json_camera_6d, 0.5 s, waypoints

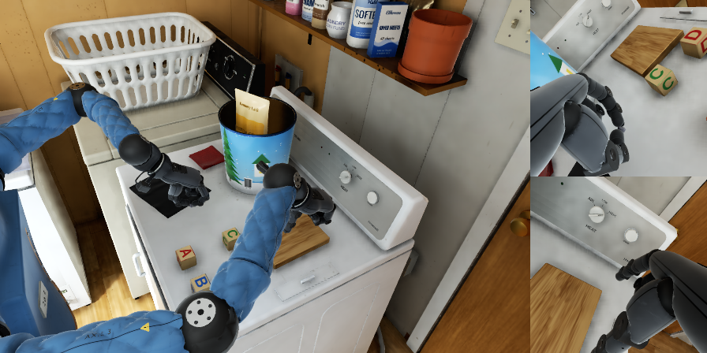R 105 107 893, -7 70 71, 90 -26 35, 66, tips 17 -9 123, 29 101 125, 6 44 75, -13 40 67. L -197 76 992, -1 76 65, -95 19 -23, 0, tips 17 -35 106, 25 -54 108, 6 -45 65, -13 -42 58. Camera 782, 3 -77 -64
{"right": {"position": [0.105, 0.107, 0.893], "rotation": [-0.436, -0.659, 0.613, 0.897, -0.265, 0.353], "gripper": 0.066, "thumb": [0.017, -0.009, 0.123], "index": [0.029, 0.101, 0.125], "middle": [0.006, 0.044, 0.075], "ring": [-0.013, 0.040, 0.067]}, "left": {"position": [-0.197, 0.076, 0.992], "rotation": [0.300, 0.619, -0.725, -0.954, 0.191, -0.232], "gripper": 0.000, "thumb": [0.017, -0.035, 0.106], "index": [0.025, -0.054, 0.108], "middle": [0.006, -0.045, 0.065], "ring": [-0.013, -0.042, 0.058]}}

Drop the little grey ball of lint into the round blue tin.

{"right": {"position": [0.105, 0.108, 0.893], "rotation": [-0.435, -0.659, 0.613, 0.897, -0.264, 0.354], "gripper": 0.066, "thumb": [0.018, -0.010, 0.123], "index": [0.029, 0.102, 0.125], "middle": [0.006, 0.044, 0.075], "ring": [-0.013, 0.040, 0.067]}, "left": {"position": [-0.141, -0.097, 0.953], "rotation": [0.538, 0.564, -0.627, -0.838, 0.440, -0.323], "gripper": 0.000, "thumb": [0.018, -0.038, 0.105], "index": [0.025, -0.052, 0.107], "middle": [0.006, -0.045, 0.065], "ring": [-0.013, -0.041, 0.059]}}
